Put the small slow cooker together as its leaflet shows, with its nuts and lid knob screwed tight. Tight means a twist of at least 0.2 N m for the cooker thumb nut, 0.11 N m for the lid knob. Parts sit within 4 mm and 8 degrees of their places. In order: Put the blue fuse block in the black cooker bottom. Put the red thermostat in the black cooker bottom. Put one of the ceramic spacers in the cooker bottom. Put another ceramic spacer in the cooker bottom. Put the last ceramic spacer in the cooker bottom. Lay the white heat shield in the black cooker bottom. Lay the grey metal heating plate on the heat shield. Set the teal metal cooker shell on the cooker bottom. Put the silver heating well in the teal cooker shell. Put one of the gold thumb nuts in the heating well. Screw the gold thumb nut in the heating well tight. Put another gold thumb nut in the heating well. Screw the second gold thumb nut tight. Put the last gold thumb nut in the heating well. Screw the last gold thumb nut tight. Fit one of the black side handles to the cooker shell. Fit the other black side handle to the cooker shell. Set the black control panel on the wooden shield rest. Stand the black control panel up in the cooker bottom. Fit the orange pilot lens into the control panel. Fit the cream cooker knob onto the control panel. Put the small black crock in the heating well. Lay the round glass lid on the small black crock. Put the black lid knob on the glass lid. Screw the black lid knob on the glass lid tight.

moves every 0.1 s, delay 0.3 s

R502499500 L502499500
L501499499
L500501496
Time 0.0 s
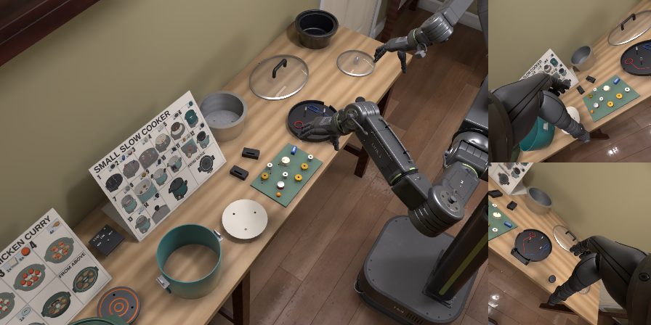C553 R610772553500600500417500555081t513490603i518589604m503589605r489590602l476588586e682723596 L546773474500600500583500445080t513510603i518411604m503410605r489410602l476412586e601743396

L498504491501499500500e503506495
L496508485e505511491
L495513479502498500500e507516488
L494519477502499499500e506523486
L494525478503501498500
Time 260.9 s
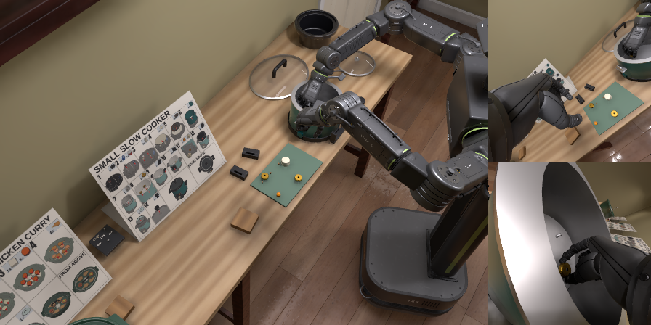C553 R548835566475596509463499407004t500526605i525549606m506536559r492534554l482532549e629775619 L538772482500600500576500435020t513483604i513438605m506463562r491466555l481466549e605740411

Ri494490495
Rt511511496i493490495
Rt511512496
Rt511513496i496488495
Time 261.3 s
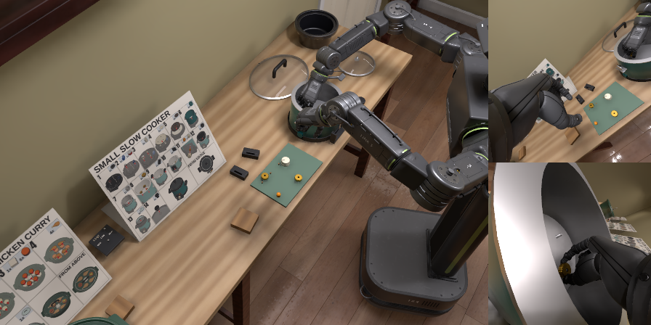C553 R548835565475596509463499407007t504524605i522551606m506536559r492534554l482532549e629775619 L538772482500600500576500435020t513483604i513438605m506463562r491466555l481466549e605740411

Ri498487496
Rt503498500i497501500
Rt502495500i498504500
Rt501495500i500504500
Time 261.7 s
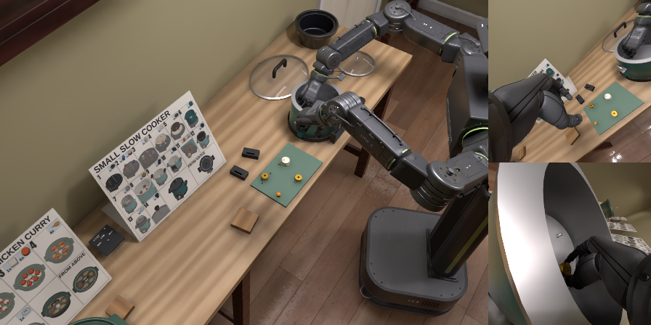C553 R548836566475596510463500407011t510521605i515554606m506536559r492534554l482532549e629775619 L538772482500600500576500435020t513483604i513438605m506463562r491466555l481466549e605740411

Rt496497500i505503500
Rt490501500i511499500
Rt486505500i513495500
Rt488507500i510493500
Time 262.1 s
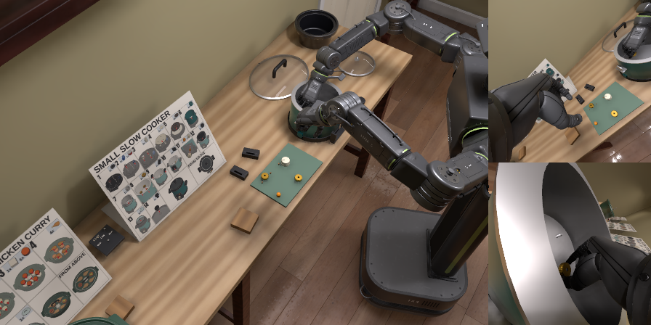C553 R548835565475596509463499407017t512517605i513558606m506536559r492534554l482532549e629775619 L538772482500600500576500435020t513483604i513438605m506463562r491466555l481466549e605740411

Rt496509500i503492499
Rt505512500i497489498
Rt511514499i493487496
Rt512509500
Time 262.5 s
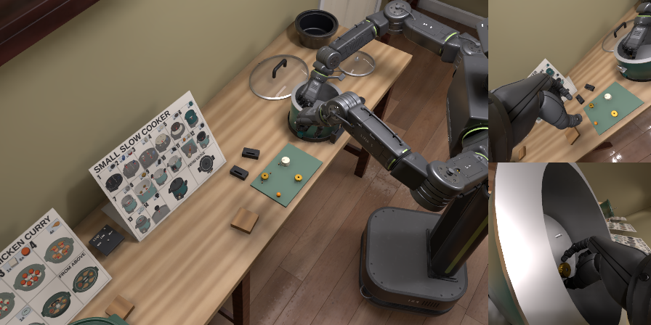C553 R548835565475596509463499407011t497521605i527553606m506536559r492534554l482532549e629775619 L538772482500600500576500435020t513483604i513438605m506463562r491466555l481466549e605740411

Rt511508499
Rt511508499i493491496
Rt512508498
Ri493490495
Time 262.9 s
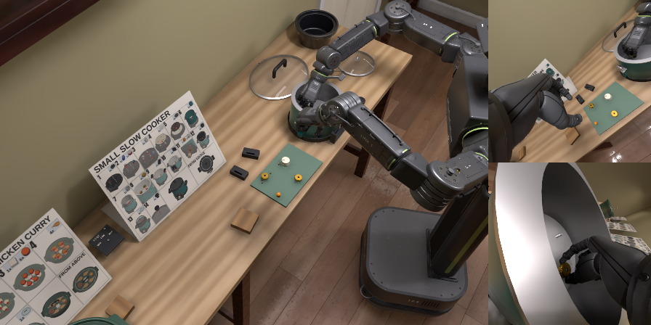C553 R548835566475596509463499407004t500526605i525549605m506536559r492534554l482532549e629775619 L538772482500600500576500435020t513483604i513438605m506463562r491466555l481466549e605740411

Rt511510497i494490496
Rt511511496
Rt511512496i496488495
Ri497488495
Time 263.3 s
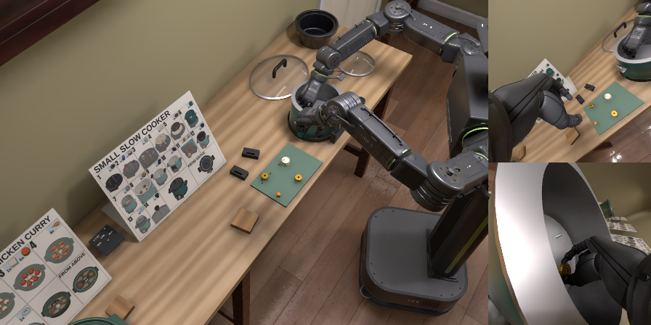C553 R548835565475596509463499407008t505523605i521552606m506536559r492534554l482532549e629775619 L538772482500600500576500435020t513483604i513438605m506463562r491466555l481466549e605740411

Rt504499500i496501499
Rt503496500i498503500
Rt502495500i499505500
Rt498497500i502503500
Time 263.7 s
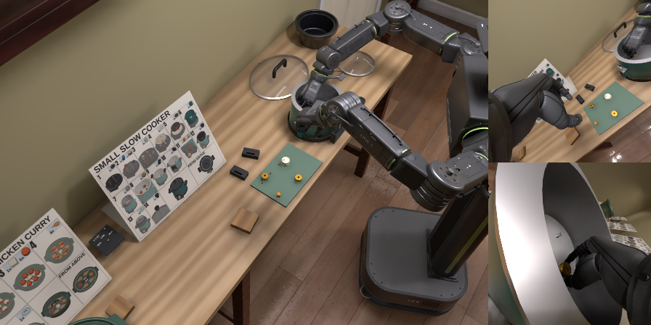C553 R548835566475596510463500407011t511521604i514554606m506536559r492534554l482532549e629775619 L538772482500600500576500435020t513483604i513438605m506463562r491466555l481466549e605740411

Rt492500500i508501500
R501500500t487504500i513496500
Rt487507500i513493500
Rt493508500i507492499
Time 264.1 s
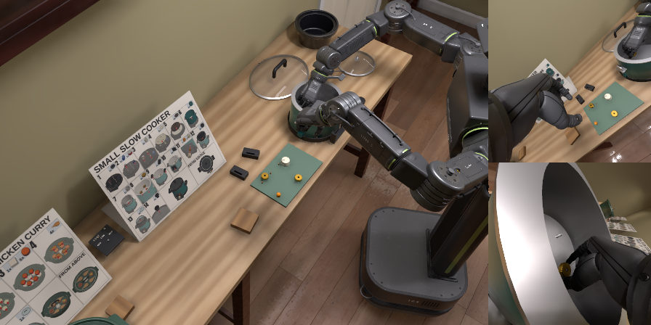C553 R548835565475596509463499407018t511517605i514558605m506536559r492534554l482532549e629775619 L538772482500600500576500435020t513483604i513438605m506463562r491466555l481466549e605740411

Rt501510500i499490498
Rt508513499i493488497
Rt510513499i492488497
Rt512508500i494490497
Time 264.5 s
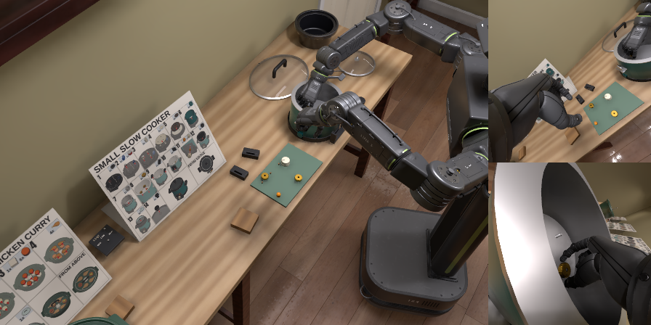C553 R548835565475596509463499407008t498523605i528551605m506536559r492534554l482532549e629775619 L538772482500600500576500435020t513483604i513438605m506463562r491466555l481466549e605740411

Rt512508499i495491496
Ri494491496
Rt512509498
Rt511509497i493490495
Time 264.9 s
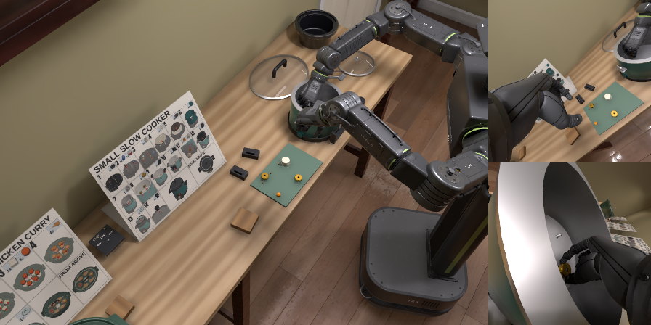C553 R548835566475596509463499407005t501525605i525549606m506536559r492534554l482532549e629775619 L538772482500600500576500435020t513483604i513438605m506463562r491466555l481466549e605740411

Rt511511496i494490495
Rt511512496i495489495
Ri497488496
Ri498487496
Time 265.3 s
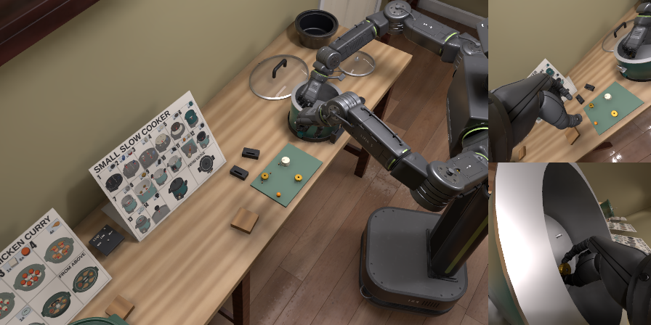C553 R548835565475596509463499407009t506523605i519552606m506536559r492534554l482532549e629775619 L538772482500600500576500435020t513483604i513438605m506463562r491466555l481466549e605740411

Rt503498500i498502500
Rt502495500i499505500
Rt500495500i501504500
Rt494498500i505502500
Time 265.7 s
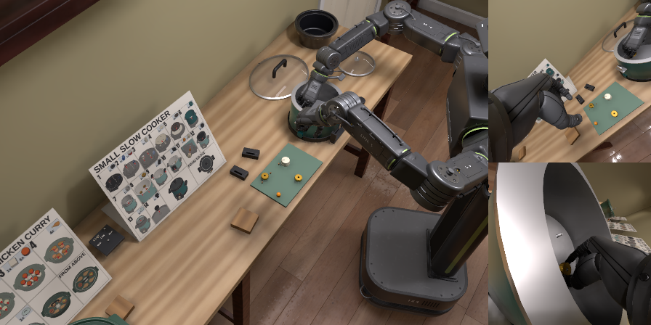C553 R548836566475596510463500407011t511521605i513554606m506536559r492534554l482532549e629775619 L538772482500600500576500435020t513483604i513438605m506463562r491466555l481466549e605740411

Rt489502500i511498500
Rt486506500i513494500
Rt490508500i509493500
Rt498509500i503491499
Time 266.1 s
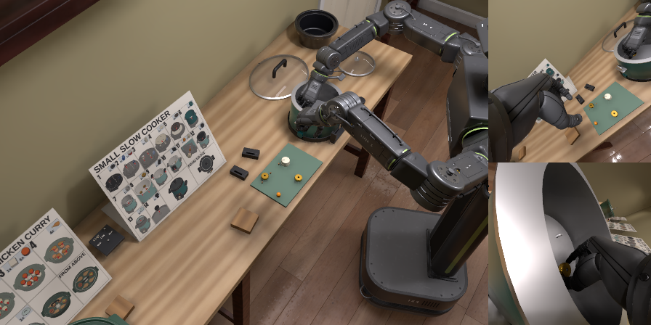C553 R548835565475596509463499407018t509517605i516558606m506536559r492534554l482532549e629775619 L538772482500600500576500435020t513483604i513438605m506463562r491466555l481466549e605740411

Rt507512499i496489497
Rt510513499i492487496
Rt511508500i493490497
Rt511507500
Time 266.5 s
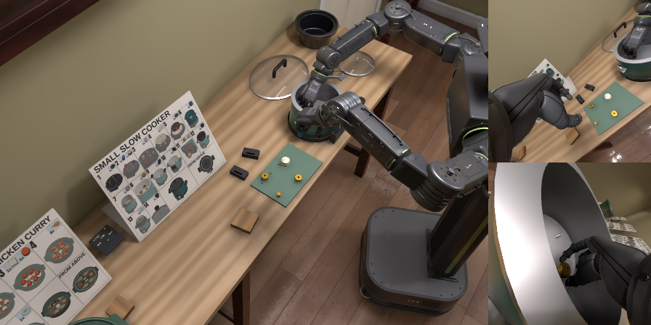C553 R548835565475596509463499407005t498525605i527549605m506536559r492534554l482532549e629775619 L538772482500600500576500435020t513483604i513438605m506463562r491466555l481466549e605740411

Rt512508499i495491496
Rt512509498i494490495
Rt511509497i493490495
Rt511510497
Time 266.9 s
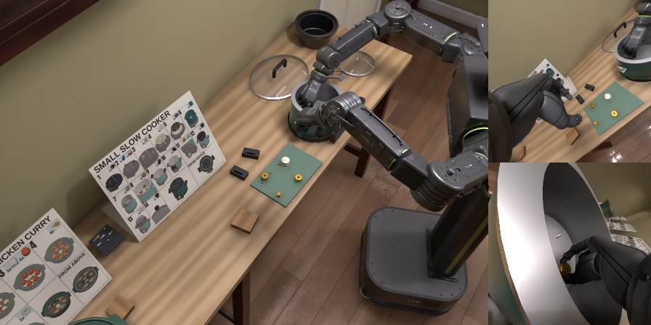C553 R548835565475596509463499407005t501525605i524550606m506536559r492534554l482532549e629775619 L538772482500600500576500435020t513483604i513438605m506463562r491466555l481466549e605740411

Rt511512497i494489496
Rt511513497
hold
Rt504499499i498501499
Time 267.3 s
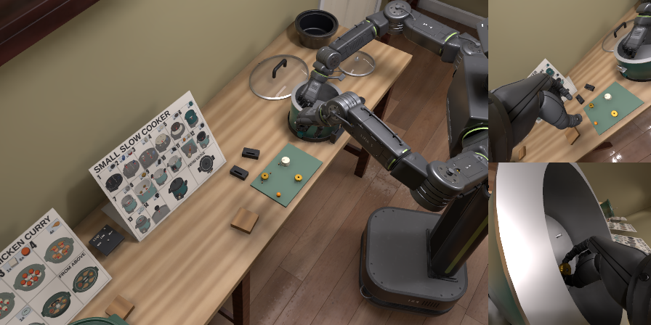C553 R548836565475596509463499407010t506522605i518553606m506536559r492534554l482532549e629775619 L538772482500600500576500435020t513483604i513438605m506463562r491466555l481466549e605740411

Rt502496499i498504499
Rt502495500i499505500
Rt497497500i503503500
Rt491500500i509500500
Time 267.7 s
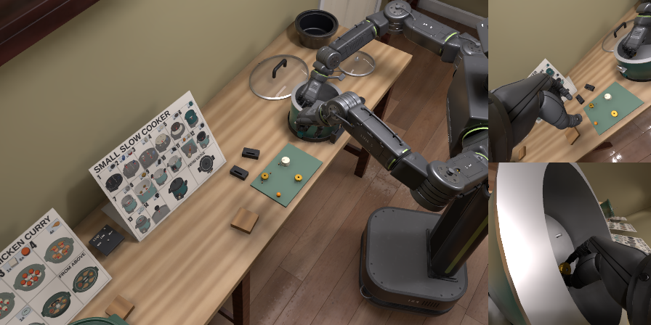C553 R548835566475596510463500407013t511520605i514555606m506536559r492534554l482532549e629775619 L538772482500600500576500435020t513483604i513438605m506463562r491466555l481466549e605740411

Rt486505500i513495500
Rt487507500i511493500
Rt494508500i505492499
Rt504511500i498490498
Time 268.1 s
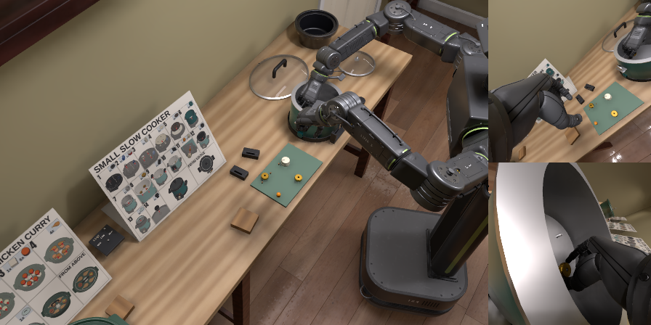C553 R548835566475596509463499407017t506517605i519558605m506536559r492534554l482532549e629775619 L538772482500600500576500435020t513483604i513438605m506463562r491466555l481466549e605740411

Rt510513499i493487497
Rt512509499
hold
Rt511508499i494491496
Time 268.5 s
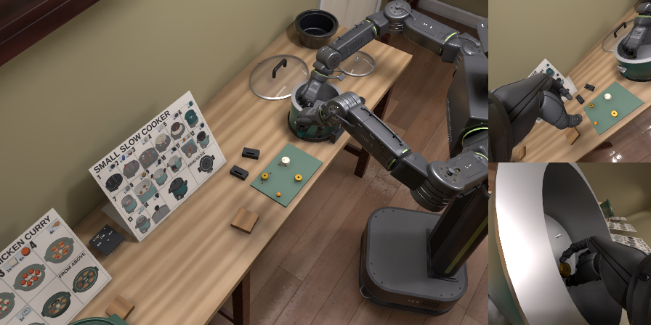C553 R548835566475596509463499407004t499526605i526549605m506536559r492534554l482532549e629775619 L538772482500600500576500435020t513483604i513438605m506463562r491466555l481466549e605740411

Rt511509499
Rt511509498i494491495
Rt511510497i494490495
Rt511511496
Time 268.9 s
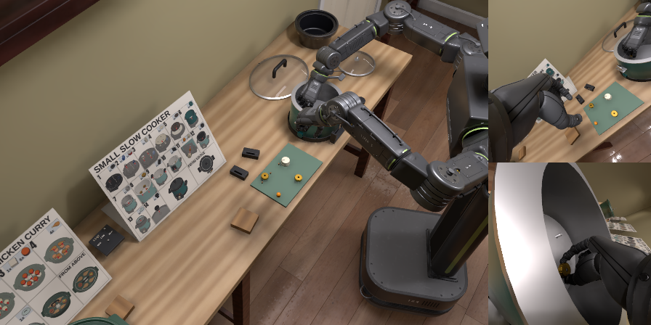C553 R548835565475596509463499407005t502525605i523549606m506536559r492534554l482532549e629775619 L538772482500600500576500435020t513483604i513438605m506463562r491466555l481466549e605740411

Rt511512497i495488496
Rt510513497
Rt505499500i496501500
Rt503497500i498503500
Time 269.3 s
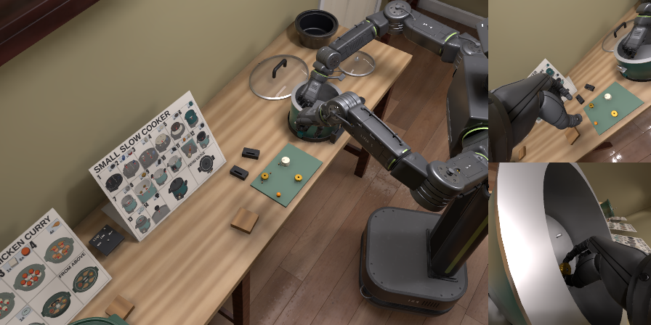C553 R548836566475596509463499407010t507522605i518553605m506536559r492534554l482532549e629775619 L538772482500600500576500435020t513483604i513438605m506463562r491466555l481466549e605740411

Rt503495500i499504500
Rt499496500i501503500
Rt493499500i506501500
Rt488503500i512497500
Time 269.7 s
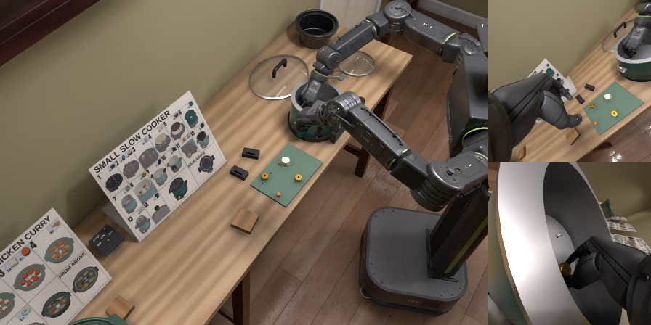C553 R548835566475596510463500407014t512519605i513556606m506536559r492534554l482532549e629775619 L538772482500600500576500435020t513483604i513438605m506463562r491466555l481466549e605740411

Rt486507500i513494500
Rt491508499i508493499
Rt500510499i501491498
Rt508512499i495488497
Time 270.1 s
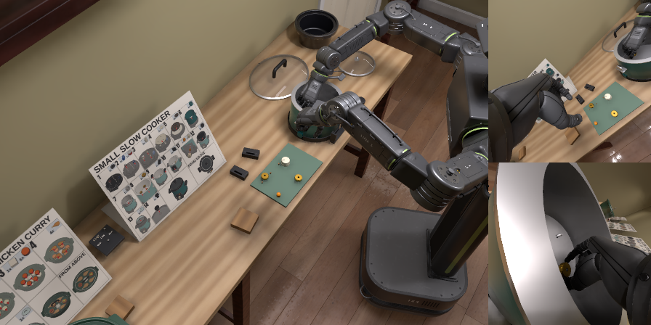C553 R548835566475596509463499407016t503518605i522557606m506536559r492534554l482532549e629775619 L538772482500600500576500435020t513483604i513438605m506463562r491466555l481466549e605740411

Rt511513499i493487496
Rt511508500i493490497
Rt511507500
Rt512508499
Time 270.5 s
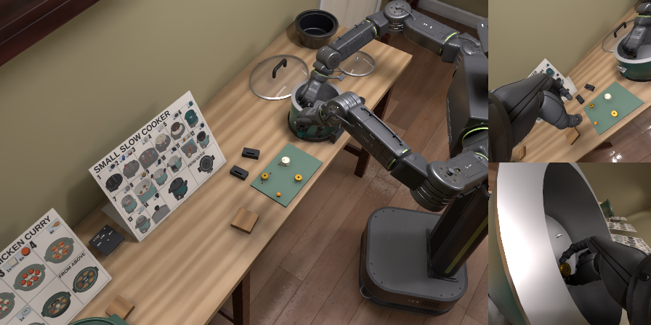C553 R548835566475596509463499407003t499527604i526548605m506536559r492534554l482532549e629775619 L538772482500600500576500435020t513483604i513438605m506463562r491466555l481466549e605740411

Rt512509498i494490495
Rt512510497i493490495
Rt512510497
Rt512511497i495489496
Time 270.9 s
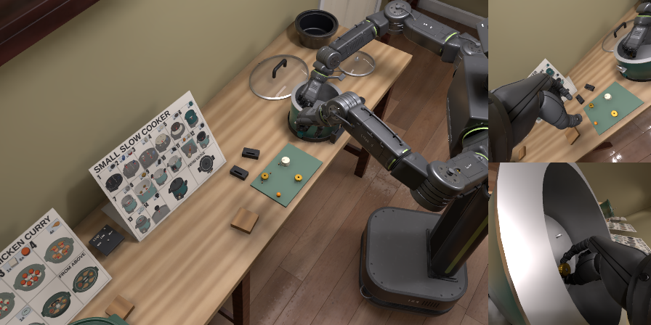C553 R548835565475596509463499407006t502525605i524550606m506536559r492534554l482532549e629775619 L538772482500600500576500435020t513483604i513438605m506463562r491466555l481466549e605740411

Ri496488496
hold
Rt505498500i497502500
Rt504495500i499504500
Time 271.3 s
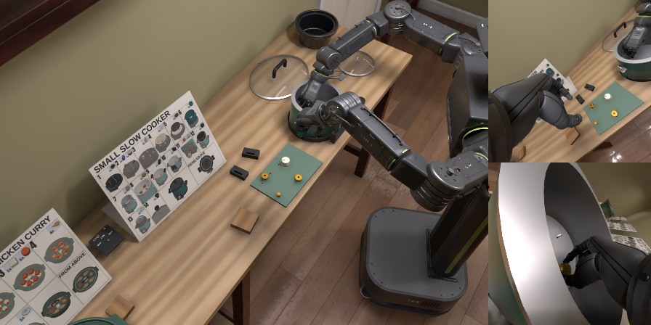C553 R548836566475596509463500407010t507522605i517553606m506536559r492534554l482532549e629775619 L538772482500600500576500435020t513483604i513438605m506463562r491466555l481466549e605740411

Rt503495500i500505500
Rt496497500i504503500
Rt490501500i510499500
Rt486505500i513495500
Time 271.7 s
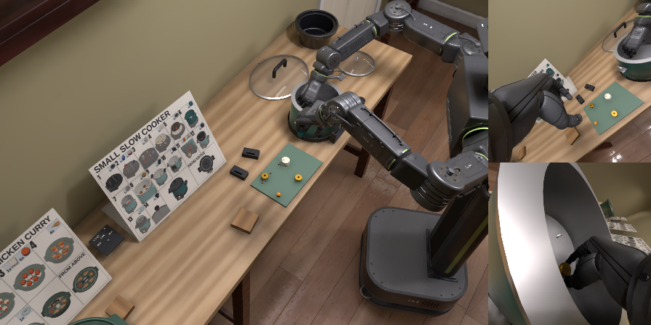C553 R548835566475596510463500407015t512518605i513556606m506536559r492534554l482532549e629775619 L538772482500600500576500435020t513483604i513438605m506463562r491466555l481466549e605740411

Rt488507500i510493500
Rt496509500i504492499
Rt505512499i497489497
Rt511514499i493487496
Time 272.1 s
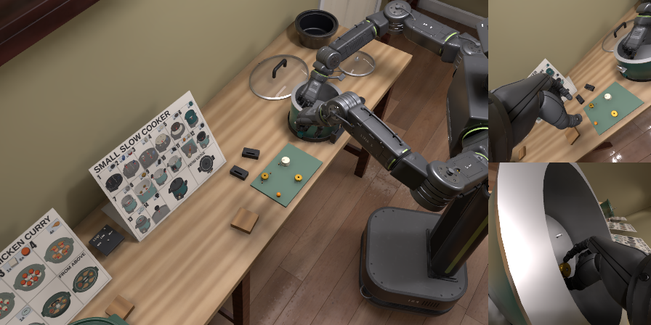C553 R548835566474596509463499407014t500519605i525555606m506536559r492534554l482532549e629775619 L538772482500600500576500435020t513483604i513438605m506463562r491466555l481466549e605740411

Rt512508500
Rt512507500
Rt512507499i494491496
Rt512508498i493491495
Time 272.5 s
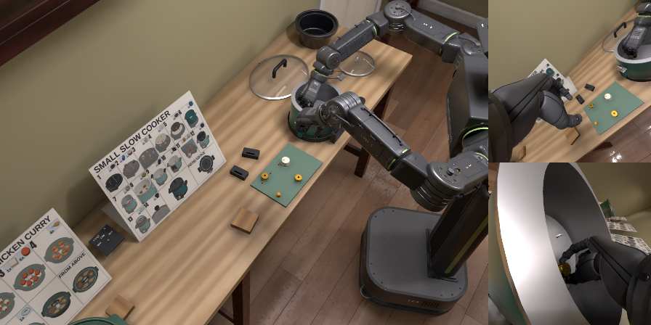C553 R548835566475596509463499407003t499527605i526549605m506536559r492534554l482532549e629775619 L538772482500600500576500435020t513483604i513438605m506463562r491466555l481466549e605740411

Rt513509498i493491496
Rt513510497i493490495
Rt513510497i494490496
Ri495489496
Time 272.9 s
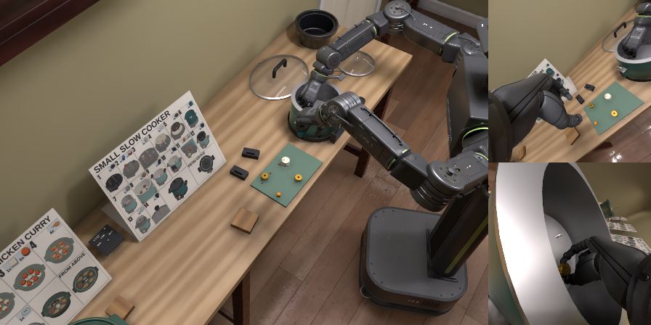C553 R548836565475596509464499407006t502525604i523550605m506536559r492534554l482532549e629775619 L538772482500600500576500435020t513483604i513438605m506463562r491466555l481466549e605740411

Rt512512497
Rt508512497i498488496
Rt507506499i498494498
Rt506497500i498503499
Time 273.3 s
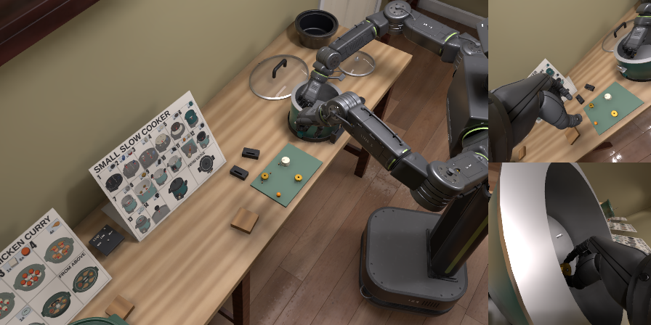C553 R548836565475596509464500407010t506522604i516553605m506536559r492534554l482532549e629775619 L538772482500600500576500435020t513483604i513438605m506463562r491466555l481466549e605740411

Rt506495501i498505500
Ri499504500
hold
Rt501499500
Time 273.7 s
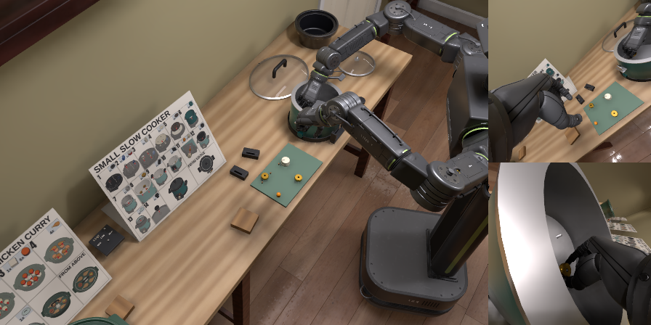C553 R548835566475596509464499407015t510518604i513557605m506536559r492534554l482532549e629775619 L538772482500600500576500435020t513483604i513438605m506463562r491466555l481466549e605740411

hold
hold
Rt500501500i500502500m499500502r500500501l500500501
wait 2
R503495499500497500500m500500502
R505490498499493500500
R507488496499487500500
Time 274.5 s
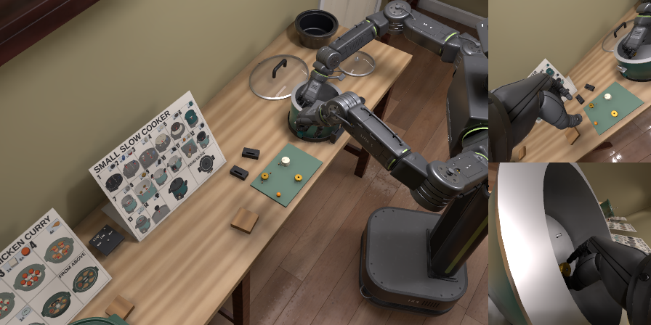C553 R548835566475596509463499407019t512517605i513560605m505536561r492534555l482532550e629775619 L538772482500600500576500435020t513483604i513438605m506463562r491466555l481466549e605740411

R509489495500482500500
R509493495500482500500
R508495495500484500500
R506496496500489500500
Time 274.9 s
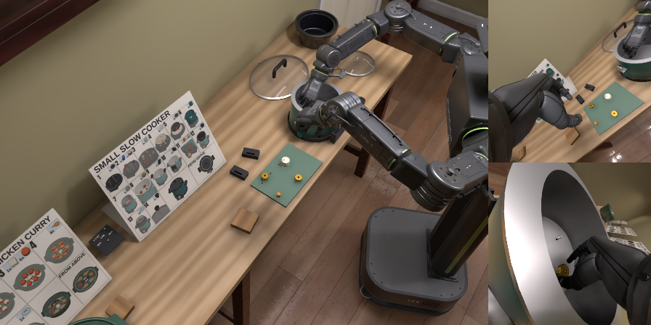C553 R549833565474596507471499404019t512517605i513561605m505536562r492534555l482532550e629775619 L538772482500600500576500435020t513483604i513438605m506463562r491466555l481466549e605740411

R504498498
hold
hold
hold
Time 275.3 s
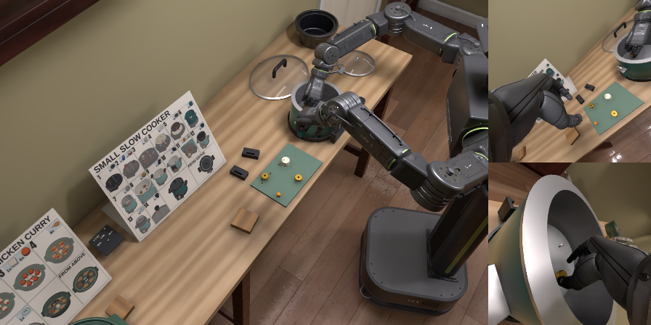C553 R551831563473596503487499401019t512517605i513561605m505536562r492534555l482532550e629777618 L538772482500600500576500435020t513483604i513438605m506463562r491466555l481466549e605740411

hold
Rt500499500i500503501m500500502
Rt500491501i500511502m499502514
Rt500482501i503518501m498518534
Rt501479500i506521499m498538539
Rt500481497i505514498m500546527
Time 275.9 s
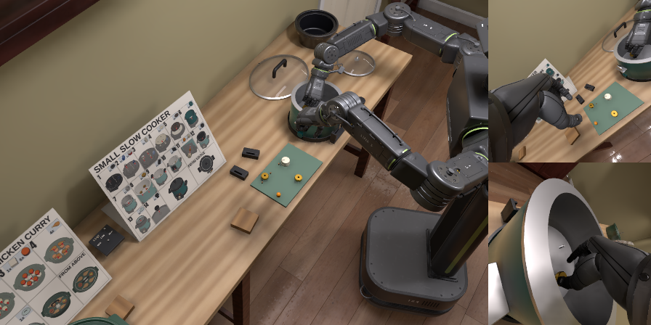C553 R552831563473596502489499401023t512515605i512565607m505536566r492534555l482532550e629777618 L538772482500600500576500435020t513483604i513438605m506463562r491466555l481466549e605740411

Rt500488497i505510497m502533509
Rm502517500
Rm501510499
Ri500500501
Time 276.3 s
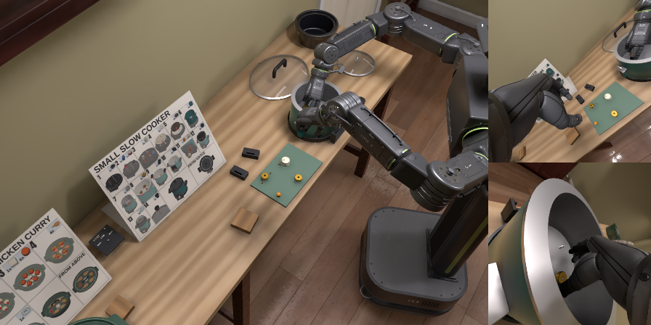C553 R552831563473596502489499401081t513491604i519587605m505582605r492534555l482532550e629777618 L538772482500600500576500435020t513483604i513438605m506463562r491466555l481466549e605740411

hold
hold
Ri500501500
hold
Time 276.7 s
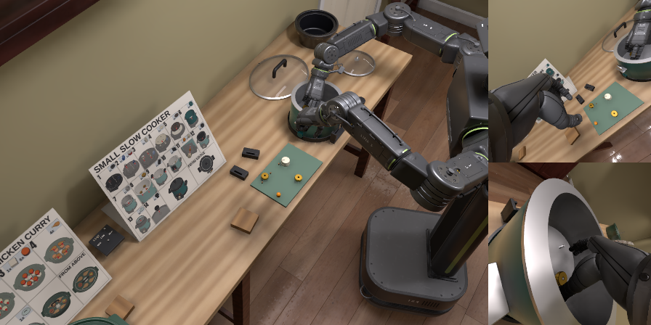C553 R552831563473596502489499401081t513490603i520588604m505589605r492534555l482532550e629777618 L538772482500600500576500435020t513483604i513438605m506463562r491466555l481466549e605740411

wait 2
Rt500507502i500498501m500496501
Rt500513501i500492501m500490500
Rt500515501i500488501m500487500
Rt500511500i500488500m500488500
Rt500510499i500490499m500488500
